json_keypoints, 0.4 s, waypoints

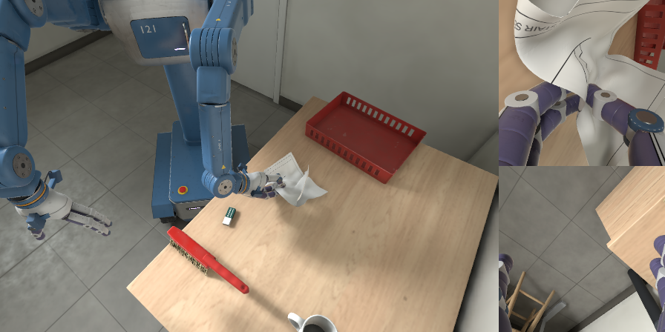R 671 -225 198, 2 0 -100, 0 100 0, 126, tips 0 -75 146, 12 74 147, -12 74 147. L 519 297 42, -21 78 -59, -16 57 81, 0, tips 0 8 147, 12 -5 148, -12 -5 148. Camera 997 153 799, -60 6 -80, 13 99 -2
{"right": {"points": [667.7, -225.2, 318.3, 670.6, -298.1, 198.3, 670.6, -152.0, 198.4], "thumb": [0.0, -74.9, 145.6], "index": [11.5, 73.6, 146.7], "middle": [-11.5, 73.6, 146.7]}, "left": {"points": [544.0, 203.9, 112.5, 517.4, 303.1, 49.6, 520.5, 291.7, 33.5], "thumb": [0.0, 8.2, 146.8], "index": [11.5, -5.2, 148.0], "middle": [-11.5, -5.1, 147.7]}}

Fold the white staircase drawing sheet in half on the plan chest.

{"right": {"points": [668.5, -225.2, 318.8, 671.4, -298.1, 198.7, 671.4, -152.0, 198.9]}, "left": {"points": [531.1, 246.2, 195.3, 509.5, 326.1, 107.8, 513.7, 311.0, 95.3], "thumb": [0.0, 2.5, 145.5], "index": [11.5, -0.1, 145.8], "middle": [-11.5, 0.6, 145.3]}}
